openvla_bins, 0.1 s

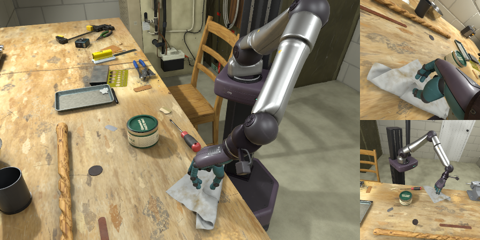R 72 178 782, -1 81 58, -97 -16 20, 23, tips 15 28 125, 24 65 125, 6 66 125, -10 40 66, -21 39 60. Camera 1439, 1 -82 -57

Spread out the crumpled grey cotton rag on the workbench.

128 130 130 128 128 128 61 128 128 128 128 128 128 128 128 128 128 128 128 128 128 128
